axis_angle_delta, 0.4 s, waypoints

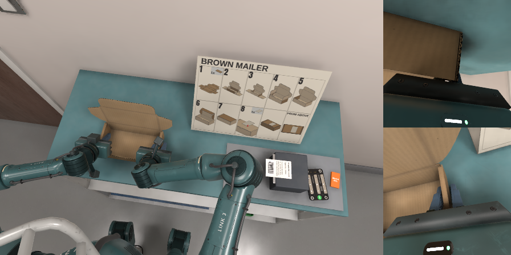R 478 -38 26, 70 -3 -72, -4 -100 0, 19. L 486 173 25, 70 -2 -71, 3 100 0, 9. Base. Camera 194 -191 938, 38 5 -93, 14 -99 0

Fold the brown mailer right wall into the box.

right position: 0.0 0.7 6.7; rotation: 0.17 -0.38 -0.91 0.8; gripper: 2.2
left position: 0.0 -0.1 -0.1; rotation: -0.47 -0.28 -0.83 1.3; gripper: 0.4
base: 0.0 0.0 0.0
